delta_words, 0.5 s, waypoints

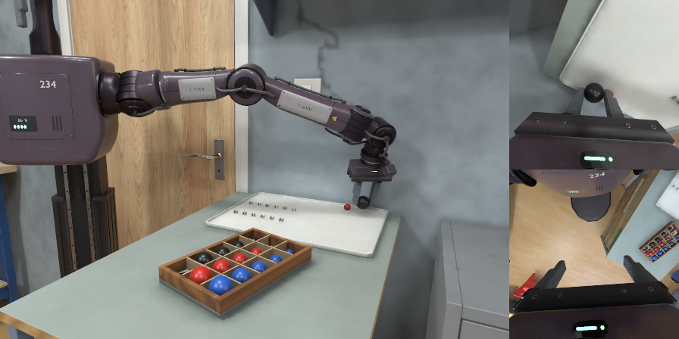R -499 -134 699, 0 100 0, 99 0 10, 110. L 316 291 970, -3 95 31, -100 0 -8, 37. Base. Camera 336, 0 21 98, 100 -1 0

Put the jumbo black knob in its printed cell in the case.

R left 1 tipaway 0 L left 55 up 43 near 48 ccw 1 close 10 B500500500
